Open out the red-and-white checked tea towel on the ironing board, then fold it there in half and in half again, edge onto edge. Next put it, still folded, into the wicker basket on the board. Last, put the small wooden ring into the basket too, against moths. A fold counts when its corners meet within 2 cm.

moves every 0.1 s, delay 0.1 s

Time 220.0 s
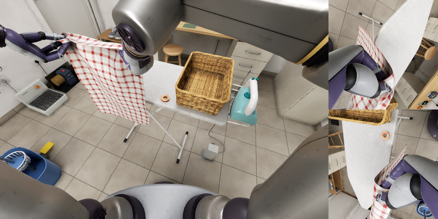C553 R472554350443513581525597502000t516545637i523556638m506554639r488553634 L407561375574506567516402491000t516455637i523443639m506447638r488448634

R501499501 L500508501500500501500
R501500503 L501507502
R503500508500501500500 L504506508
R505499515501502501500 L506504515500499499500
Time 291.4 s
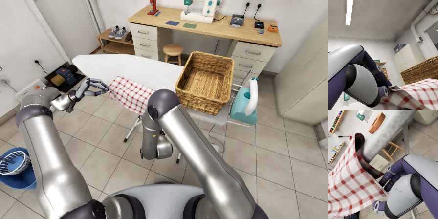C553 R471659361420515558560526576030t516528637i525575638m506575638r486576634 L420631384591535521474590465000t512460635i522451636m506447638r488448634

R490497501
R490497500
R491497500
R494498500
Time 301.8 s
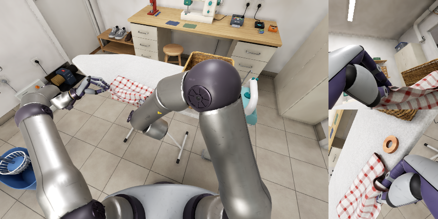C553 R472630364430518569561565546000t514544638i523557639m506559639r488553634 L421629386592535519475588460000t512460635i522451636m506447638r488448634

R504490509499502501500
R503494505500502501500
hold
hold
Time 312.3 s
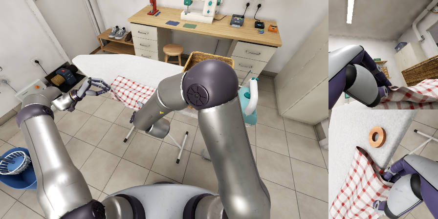C553 R471637362428516568552577537028t517529637i525574638m506573637r486575633 L421632386591535521474589463000t512460635i522451636m505447638r488448634

R499501499
R499500499500499500500
R499500499501499499500
hold
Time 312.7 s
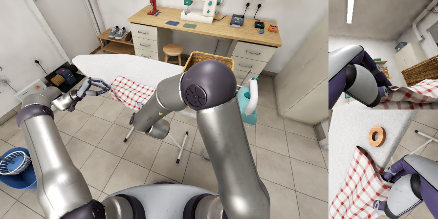C553 R471637362428516568552576538028t517529637i525574638m506573637r486575633 L421632386591535521474589463000t512460635i522451636m506447638r488448634

R500501499
R500501499
R500501499501499499500
hold
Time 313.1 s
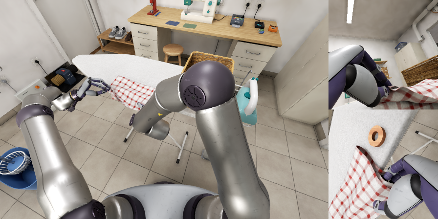C553 R471638361428516567553576539028t517529637i525574638m506573637r486575633 L421632386591535521474589463000t512460635i522451636m505447638r488448634

hold
R499501499501500499500
R499502499502499498500
R500502499502499498500
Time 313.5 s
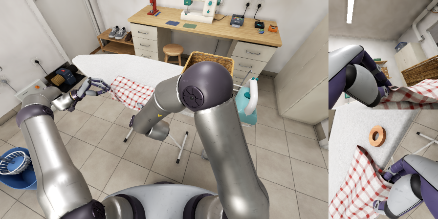C553 R470638361427516567554574541028t517529637i525574638m506573637r486575633 L421632386591535521474589463000t512460635i522451636m506447638r488448634

R501502499502499498500
R500502499503499498500
R500503499503499498500
R501503499503499498500
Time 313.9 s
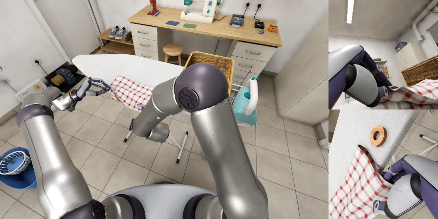C553 R470639361427516566555571544028t517529637i525574638m505573637r486575633 L421632386591535521474589463000t512460635i522451636m506447638r488448634

R501503499502499497500
R500502500502499497500
R500502500503499498500
R501503499503499498500
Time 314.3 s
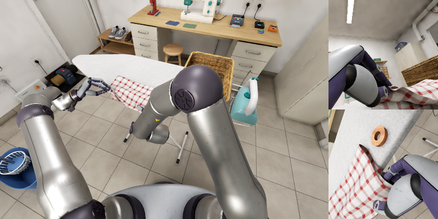C553 R471640360426516566557567548028t517529637i525574638m506573637r486575633 L421632386591535521474589463000t512460635i522451636m505447638r488448634

R500502499503499498500
R500502499503499498500
R501503499503499498500
R501503499502499498500
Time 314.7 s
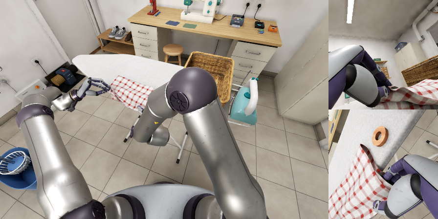C553 R471641360426515565558563552028t517529637i525574638m505573637r486575633 L421632386591535521474589463000t512460635i522451636m506447638r488448634

R500502500502499498500
R500502500503499498500
R501503499503499498500
R503503498503499498500
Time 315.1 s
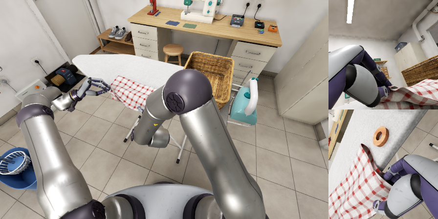C553 R471642360425515564559559555028t517529637i525574638m505573637r486575633 L421632386591535521474589463000t512460635i522451636m505447638r488448634

R505502498503499497500
R507502497503499498500
R508502497503499498500
R508503497503499498500
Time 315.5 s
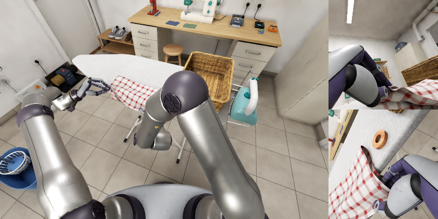C553 R474643358425515564560554559028t517529637i525574638m505573637r486575633 L421632386591535521474589463000t512460635i522451636m506447638r488448634

R508503497503499498500
R508503497502499498500
R508503497503498498500
R509503497503498499500
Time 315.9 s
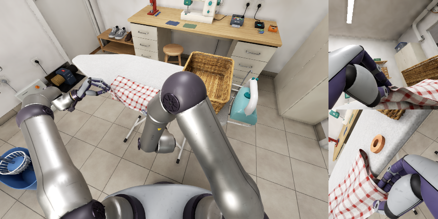C553 R477645357424515563561550562028t517529637i525574638m505573637r486575633 L421632386591535521474589463000t512460635i522451636m506447638r488448634

R509503496503499499500
R509505497503499498500
R508508498504498497500
R507512499505497496500
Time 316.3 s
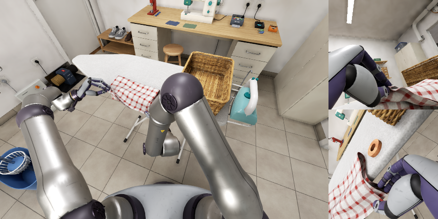C553 R481647356423514562561545566028t517529637i525574638m505573637r486575633 L421632386591535521474589463000t512460635i522451636m506447638r488448634

R506514500506497496500
R506515500506497496500
R506515500505497496500
R503510500504499498500
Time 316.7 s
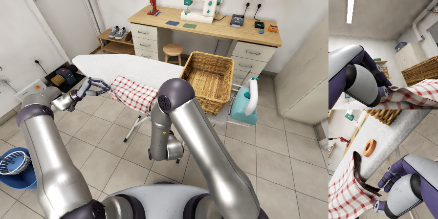C553 R484653355421514559560535572028t517529637i525574638m506573637r486575633 L421632386591535521474589463000t512460635i522451636m506447638r488448634

hold
R500500500500500500500
hold
hold
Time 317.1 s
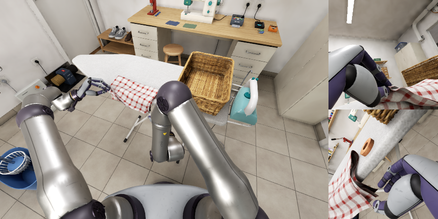C553 R484654356420514559560534573028t517529637i525574638m506573637r486575633 L421632386591535521474589463000t512460635i522451636m505447638r488448634

R500500501t500497500i500503500m500504500r500503500 L500501500
R501500503t500491500i501508500m500509500r499508500 L500502499
R501500504t500486500i501513500m500514500r499513500 L500502499500500499500
R501500503t500483500i501516500m500516500r499515500 L500502499
R501500503t500485500i501514500m500514500r499514500 L501503499
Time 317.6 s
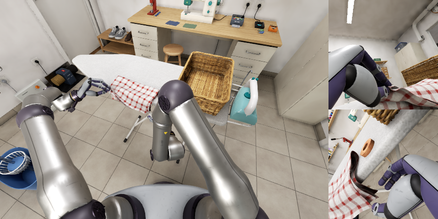C553 R484654357421514559560534573050t517518637i526585638m505585638r485585634 L421632385591534521475589463000t512460635i522451636m506447638r488448634

R501500503500500501500 L501503499
R501500503
R501500502 L500502499
R502500502501500500500 L500503499501501500500
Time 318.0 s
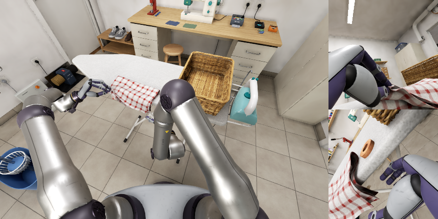C553 R485654358420513559560534573073t517506637i527596638m505596638r484597634 L421633385591534521475589463000t512460635i522451636m505447638r488448634

R502500503 L500503499
R501500503 L501502499
R501500503 L501502499500500499500
R501500503 L500502499
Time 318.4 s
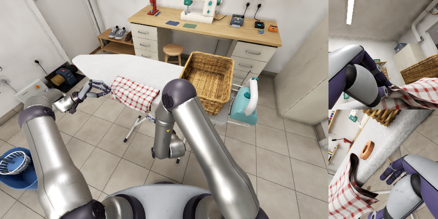C553 R485654359420513559560534573073t517506637i527596638m505596638r484597634 L421634384592534521475590464000t512460635i522451636m505447638r488448634

R501500503 L500503499
R499500504
R496500505500500501500 L501503499
R491499505501500501500
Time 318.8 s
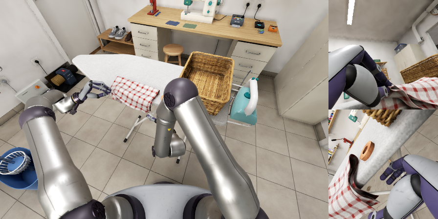C553 R485654361420513559559534573073t517506637i527596638m505596638r484597634 L421635384592533521476590464000t512460635i522451636m506447638r488448634

R487500506
R484500507500499500500
R484500507500499500500
R484499507
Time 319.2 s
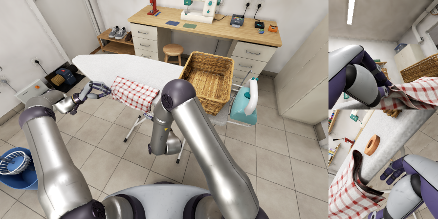C553 R479654363420512559559534574073t517506637i527596638m506596638r484597634 L421636384592533521476590464000t512460635i522451636m506447638r488448634

R484499507
R484500507500499501500
R486500506
R492500504
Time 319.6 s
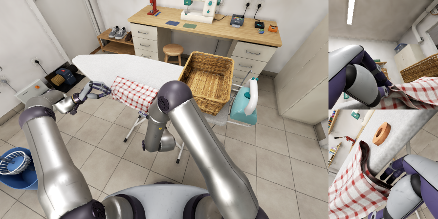C553 R473654366419511558558534574073t517506637i527596638m506596638r484597634 L421636384592533521476590464000t512460635i522451636m506447638r488448634

hold
hold
hold
Rt500506500i499494500m500495500r500495500
hold
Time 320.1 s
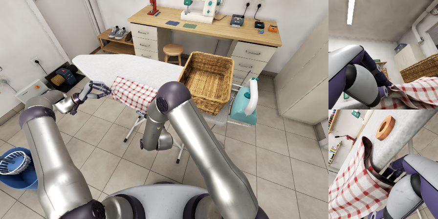C553 R471654367419511558558534574071t517507637i526595638m505595638r484596634 L421636384592533521476590464000t512460635i522451636m505447638r488448634

Rt500506500i499494500m500495500r500495500
Rt500505500i500495500m500495500r500495500
Rt500504500i500495500m500495500r500495500
Rt500504500i500495500m500495500r500495500
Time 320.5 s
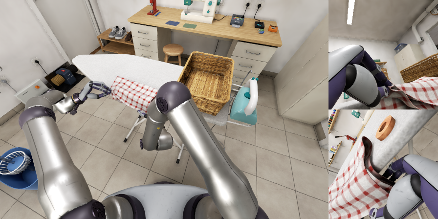C553 R471654367419511558558534574056t517515637i526587638m506588638r485589634 L421636384592533521476590464000t512460635i522451636m505447638r488448634

Rt500504500i500495500m500495500r500495500
Rt500504500i500495500m500495500r500495500
Rt500504500i500496500m500495500r500495500
Rt500504500i500496500m500495500r500495500
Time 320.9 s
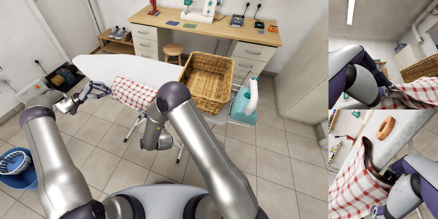C553 R471654367419511558558534574046t517519637i525581638m506582638r485582634 L421636384592533521476590464000t512460635i522451636m506447638r488448634

Rt500504500i500496500m500495500r500495500
Rt500504500i500496500m500495500r500495500
Rt500504500i500496500m500495500r500495500
Rt500504500i500496500m500495500r500495500
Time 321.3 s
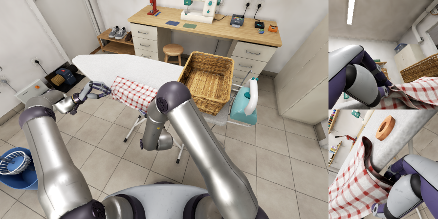C553 R471654367419511558558534574035t517524637i525576638m506575638r486576634 L421636384592533521476590464000t512460635i522451636m506447638r488448634

Rt500504500i500496500m500495500r500495500
Rt499504500i500496500m500495500r500496500
Rt499504500i500496500m500495500r500496500
Rt500505500i500496500m500495500r500496500
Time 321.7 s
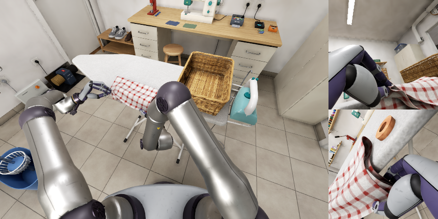C553 R471654367419511558558534574025t516529637i524571638m506569638r486570634 L421636384592533521476590464000t512460635i522451636m506447638r488448634

Rt500505500i500496500m500495500r500496500
Rt500505500i500496500m500495500r500496500
Rt500505500i500496500m500495500r500496500
Rt500505500i500496500m500495500r500496500
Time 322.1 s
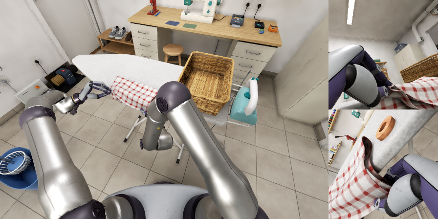C553 R471654367419511558558534574013t517535637i524566638m505562638r487565634 L421636384592533521476590464000t512460635i522451636m506447638r488448634

Rt500505500i500496500m500495500r500496500
Rt500505500i500496500m500495500r500496500
Rt500505500i500496500m500495500r500495500
Rt500506500i500495500m500495500r500495500
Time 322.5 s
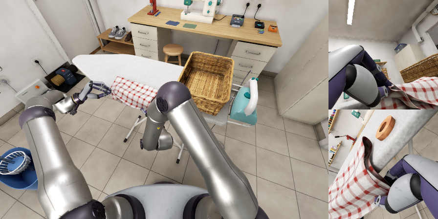C553 R471654367419511558558534574004t517539637i523561638m506557638r487560634 L421636384592533521476590464000t512460635i522451636m505447638r488448634

Rt500507500i500495500m500495500r500495500
Rt500503499i499494500m500495499r500495500
Ri499493498
Rt501515496m500494497
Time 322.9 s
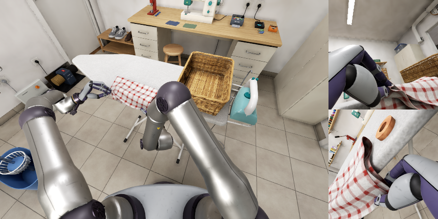C553 R471654367419511558558534574003t516537638i523557639m505555640r488554634 L421636384592533521476590464000t512460635i522451636m505447638r488448634

Rt503532489i499486494m500490495r500499500
Rt505545480i498478490m500486492
Rt506548475i498475487m500484490
Ri498474487m500483490
hold
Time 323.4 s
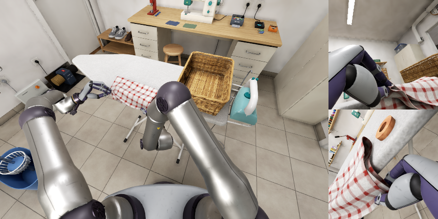C553 R471654367419511558558534574001t517540638i523558639m505557640r488553634 L421636384592533521476590464000t512460635i522451636m506447638r488448634

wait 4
Lt508473488i499512493m500507494r500495501
Lt506495498i501491501m500485502r498481502
Lt505517502i503472503m500472500r497468502
Lt505524503i503469502m500476500r498478499
Lt502524503i502478500m500486498r499490498
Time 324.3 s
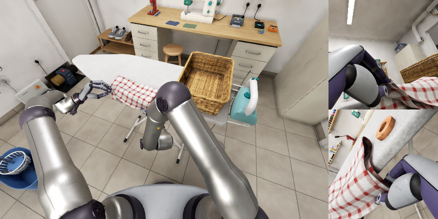C553 R471654367419511558558534574001t517540638i523558639m506557640r488553634 L421636384592533521476590464021t516467635i524433638m506426639r486423636

Lt500511501i501487499m500492499r499494498
Lt500503500i501494500
Li500497500
Lr500499500
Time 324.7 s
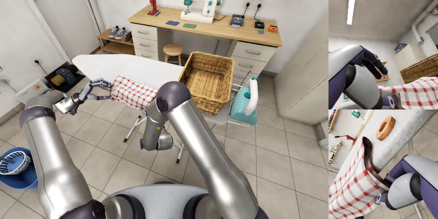C553 R471654367419511558558534574001t517540638i523558639m505557640r488553634 L421636384592533521476590464053t517483637i526414638m505415638r485414634

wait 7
L497501498
L492502495499500501500
L488501492498499501500
L487500491497498501500
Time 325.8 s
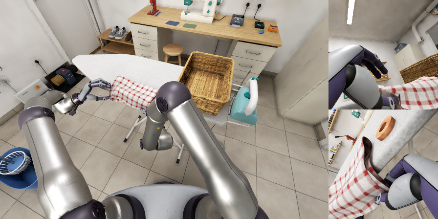C553 R471654367419511558558534574001t517540638i523558639m505557640r488553634 L419636382592534521475589463053t517483637i526414638m505414638r485414634

L487499491496498502500
L489497491496498503500
L493492494494497504500
L498487498492496506500
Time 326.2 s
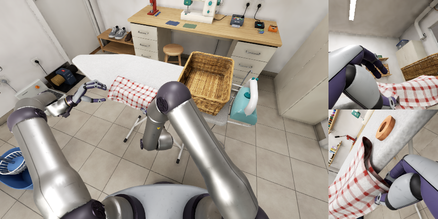C553 R471654367419511558558534574001t517540638i523558639m506557640r488553634 L414635379590538522474586457053t517483637i526414638m506414638r485414634

L502482500491494509500
L504479500491493512500
L505476500491492513500
L506476501492492514500
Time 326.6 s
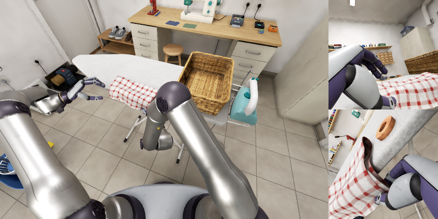C553 R471654367419511558558534574001t517540638i523558639m505557640r488553634 L415628379581554523467575443053t517483637i526414638m506414638r485414634

L508479502494494514500
L512482505494497513500
L515487508493498512500
L518490510492498512500
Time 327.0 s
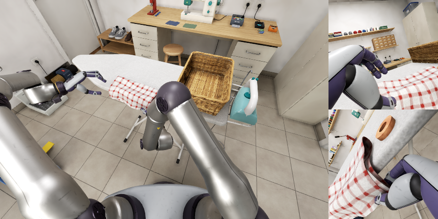C553 R471654367419511558558534574001t517540638i523558639m506557640r488553634 L418620380567571523458561433053t517483637i526414638m505414638r485414634

L519491511492498511500
L521490512493498512500
L522490512494497512500
L524490512495496512500
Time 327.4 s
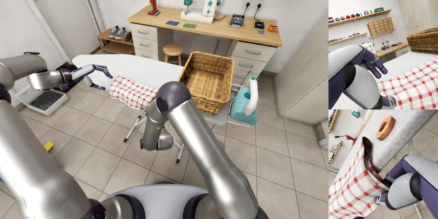C553 R471654367419511558558534574001t517540638i523558639m506557640r488553634 L426617385553583516451545426053t517483637i526414638m505414638r485414634

L525490513496495512500
L527489514497495512500
L523493513497495511500
L520499512495495510500
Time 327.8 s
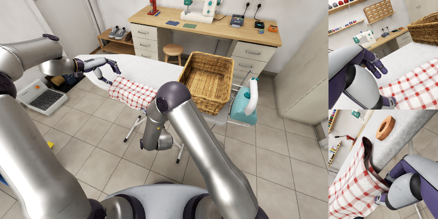C553 R471654367419511558558534574001t517540638i523558639m505557640r488553634 L436613391537592513450532420053t517483637i526414638m505414638r485414634

L515504510494496509500
L512506509494496508500
L511508509495496508500
L511508509495496509500
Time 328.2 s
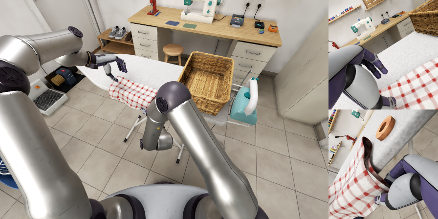C553 R471654367419511558558534574001t517540638i523558639m506557640r488553634 L442615395524597507452518414053t517483637i526414638m505414638r485414634

L512509509495495509500
L512509509496495508500
L513510510497494509500
L513510510497494509500
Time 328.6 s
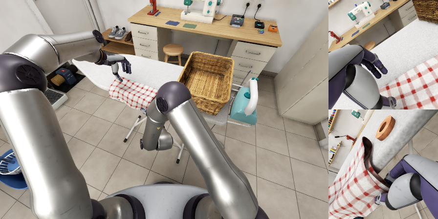C553 R471654367419511558558534574001t517540638i523558639m506557640r488553634 L446619398512599501456506410053t517483637i526414638m506414638r485414634

L513510509498495508500
L511509509500495507500
L508505506
hold
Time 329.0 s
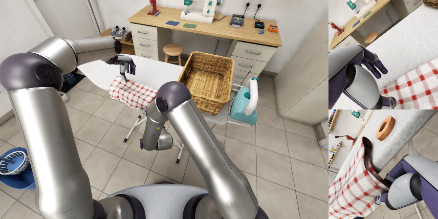C553 R471654367419511558558534574001t517540638i523558639m506557640r488553634 L451623402501600499463500407053t517483637i526414638m505414638r485414634

hold
hold
hold
R500499499 L499499500
R497496493497501501500 L493492498501501500500
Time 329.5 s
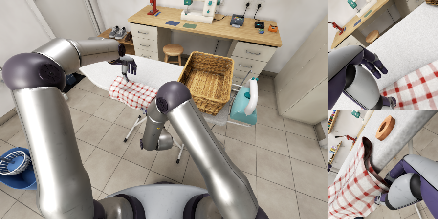C553 R471653367419511558558534574001t517540638i523558639m505557640r488553634 L452623402500600500463500407053t517483637i526414638m505414638r485414634

R495492487494503501500 L485483496501503500500
R495487487492504500500 L478480495502504500500
R496484491490504500500 L474481494502505499500
R497483493489503501500 L472482493502505499500
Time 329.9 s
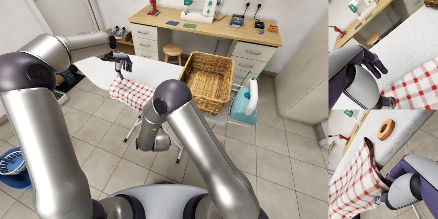C553 R469649362422516560561543567001t516540638i523558639m505557640r488553634 L443616401501600502458503409053t517483637i526414638m505414638r485414634

R498483494489503502500 L471484494501505499500
R499483496490504502500 L472485494501505499500
R498482497492504501500 L472486493502505498500
R498482499495503498500 L476489492502504498500
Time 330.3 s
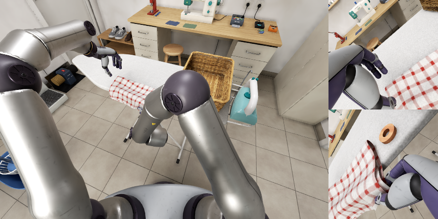C553 R469641360425523562563553556001t516540638i523558639m506557640r488553634 L431609398503600505451506413053t517483637i526414638m506414638r485414634

R498482502498502494500 L478493493501504499500
R498483504499502492500 L479495493500504499500
R498483503498503493500 L479495493500503499500
R499483504497502494500 L480495493501503499500
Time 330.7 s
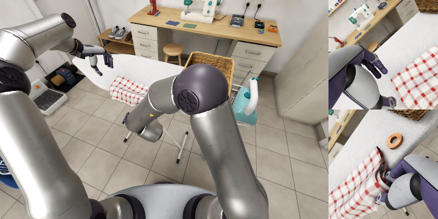C553 R468634361430532564570549552001t516540638i523558639m506557640r488553634 L422606395505600506447508416053t517483637i526414638m505414638r485414634

R499483504497501494500 L481495493501503499500
R499484504496501495500 L480495493501503499500
R499483504495501497500 L480495492501504499500
R499483504494500498500 L481496493501504499500
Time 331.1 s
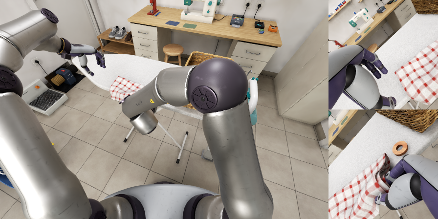C553 R468628363434541563574547547001t516540638i523558639m505557640r488553634 L413604392507599508442511419053t517483637i526414638m505414638r485414634

R499483504495499498500 L480496493502504499500
R499483505496498496500 L481497493502504499500
R498483505498496494500 L483497492502503499500
R499484505501495491500 L486498493501502499500
